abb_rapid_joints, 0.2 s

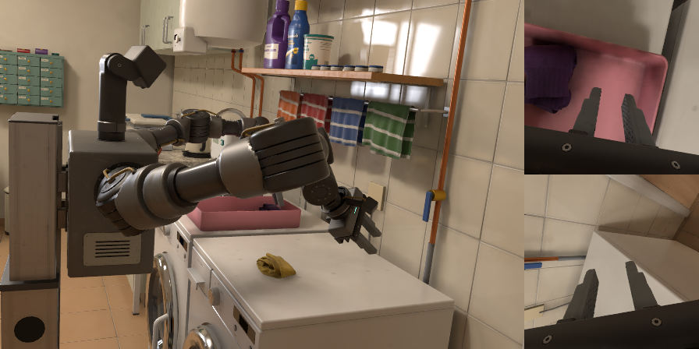R joints 131 55 -119 126 -58 -23 31, 582 -323 1049, 76 8 -64, -50 -56 -66, 35. L joints 107 41 -112 58 -68 15 -69, 693 461 934, 32 -6 -95, 1 -100 7, 27. Torso joints 636. Base. Camera -50 -1242 1375, 36 92 -18, 93 -35 8
T_ROB_R: MoveAbsJ [131.2,54.8,-118.5,126.3,-58.4,-22.6,31.2], vmax, fine, tool0;
T_ROB_R: g_MoveTo 35.0;
T_ROB_L: MoveAbsJ [107.2,41.1,-112.3,57.8,-68.4,14.7,-69.2], vmax, fine, tool0;
T_ROB_L: g_MoveTo 27.0;
Set_torso [636.2];
Set_base [0.0,0.0,0.0];

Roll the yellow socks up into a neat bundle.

T_ROB_L: MoveAbsJ [107.8,41.3,-112.1,58.6,-68.9,14.6,-69.1], vmax, fine, tool0;
T_ROB_L: g_MoveTo 32.0;
